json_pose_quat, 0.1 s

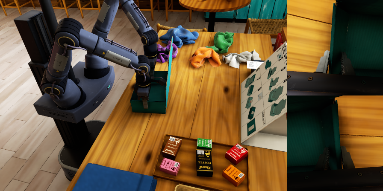R 484 -105 52, -1 3 -100, 19 -98 -3, 25. L 436 125 54, 1 -4 -100, 19 -98 4, 25. Base. Camera 842 -903 808, -33 71 -63, 93 35 -9
{"right": {"position": [0.484, -0.105, 0.052], "rotation": [0.016, -0.995, -0.097, 0.003], "gripper": 0.025}, "left": {"position": [0.436, 0.125, 0.054], "rotation": [0.019, 0.995, 0.097, 0.003], "gripper": 0.025}, "base": [0.000, 0.000, 0.000]}

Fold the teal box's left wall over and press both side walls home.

{"right": {"position": [0.484, -0.105, 0.051], "rotation": [0.018, -0.995, -0.097, 0.002], "gripper": 0.024}, "left": {"position": [0.436, 0.126, 0.052], "gripper": 0.024}}
